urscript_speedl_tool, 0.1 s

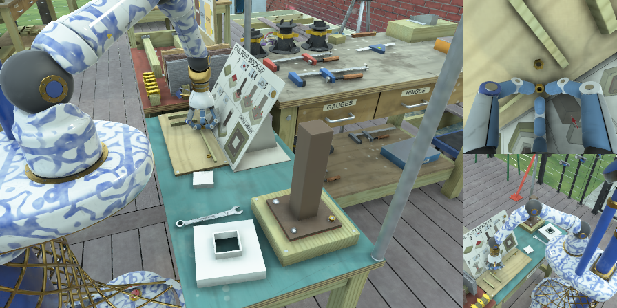R -113 573 994, -1 100 0, 80 1 60, 20, tips 0 -18 133, 15 9 132, -16 9 133. Base. Camera 1349, -1 57 82, 100 2 0

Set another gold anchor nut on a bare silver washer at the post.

speedl(in_tool([-0.004, 0.002, 0.019, 0.02, 0.03, -0.02]), a=5)
rq_move(219)
set_thumb([0.000, 0.000, 0.000])
set_index([0.000, 0.000, 0.000])
set_middle([0.000, 0.000, 0.000])
set_base([0.000, 0.000, 0.00])
